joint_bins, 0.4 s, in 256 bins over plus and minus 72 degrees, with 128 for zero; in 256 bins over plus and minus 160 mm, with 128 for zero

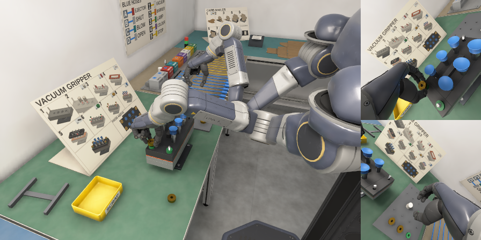R joints -21 50 45 111 -14 -115 -43, 490 -248 993, 1 0 -100, 98 21 1, 32, tips 15 23 124, 24 70 125, 7 70 126, -10 40 66, -21 39 60. L joints -60 58 70 104 -34 -88 -42, 515 95 936, -1 0 -100, -96 27 0, 18, tips 15 -30 124, 24 -63 125, 6 -64 125, -10 -40 61, -21 -40 55. Torso joints 555. Base. Camera 210 572 1411, 32 -75 -57, -92 -40 0

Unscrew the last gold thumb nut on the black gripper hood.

128 128 128 128 128 128 128 86 128 128 128 128 128 128 128 128 128 128 128 128 128 128 128 112 131 124 114 66 144 228 8 129 123 126 128 131 127 128 130 127 128 128 126 128 127 126 128 128 128 128
